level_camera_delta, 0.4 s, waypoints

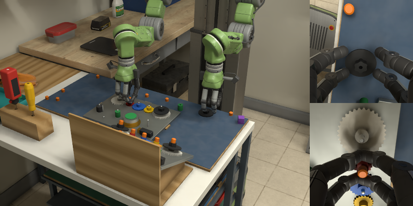R -109 747 1318, 0 100 0, 53 0 85, 0, tips 19 -2 144, 18 4 145, -18 0 141, -18 -6 144. L 204 745 1257, 0 100 0, -36 0 -93, 36, tips 18 26 146, 18 -26 146, -18 -26 146, -18 26 146. Base. Camera 793, 0 50 86, 100 1 0

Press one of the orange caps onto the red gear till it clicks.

R503498498499499501500t500508497i500488494m500497500r500510496 L501500499500500500499t500500500i500500500m500500500r500500500 B500500500
